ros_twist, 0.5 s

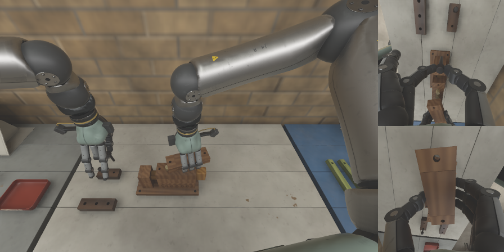R 433 -61 201, -1 0 -100, -99 -11 1, 46, tips 0 -33 145, 23 31 146, 0 31 147, -23 31 147. L 471 196 249, 0 0 -100, 98 -17 0, 9, tips 0 13 144, 23 -78 145, 0 -14 146, -23 -86 142. Base. Camera 134 -13 683, 68 -12 -73, -17 -99 0

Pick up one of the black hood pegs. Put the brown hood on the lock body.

right_twist: {linear: {x: 0.002, y: 0.085, z: -0.011}, angular: {x: 0.00, y: -0.01, z: -0.52}}
right_gripper: {position: 0.032}
right_thumb: {thumb_x: 0.000, thumb_y: 0.000, thumb_z: 0.000}
right_index: {index_x: 0.000, index_y: 0.000, index_z: 0.000}
right_middle: {middle_x: 0.000, middle_y: 0.000, middle_z: 0.000}
right_ring: {ring_x: 0.000, ring_y: 0.000, ring_z: 0.000}
left_twist: {linear: {x: -0.001, y: 0.001, z: 0.000}, angular: {x: 0.00, y: 0.00, z: 0.00}}
left_gripper: {position: 0.000}
left_thumb: {thumb_x: 0.000, thumb_y: 0.000, thumb_z: 0.000}
left_index: {index_x: 0.000, index_y: 0.000, index_z: 0.000}
left_middle: {middle_x: 0.000, middle_y: 0.000, middle_z: 0.000}
left_ring: {ring_x: 0.000, ring_y: 0.000, ring_z: 0.000}
cmd_vel: {linear: {x: 0.000, y: 0.000}, angular: {z: 0.000}}
